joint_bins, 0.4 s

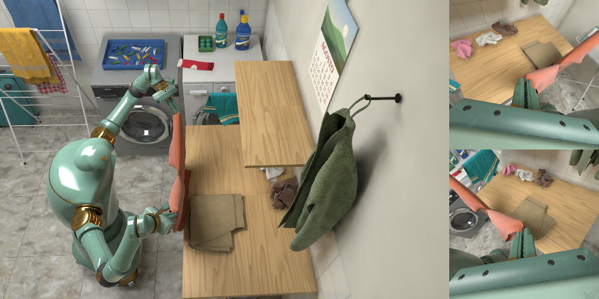R joints 131 60 -55 86 157 -127 40, 513 -316 1241, 47 53 -71, 74 -68 -1, 2. L joints 134 55 -59 93 150 -118 47, 514 246 1243, 49 -50 -71, -71 -71 1, 3. Torso joints 180. Base. Camera 636 -916 2450, 7 60 -80, 100 -7 3

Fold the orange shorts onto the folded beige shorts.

144 131 121 131 135 126 132 3 142 131 125 131 134 127 133 3 114 128 128 128
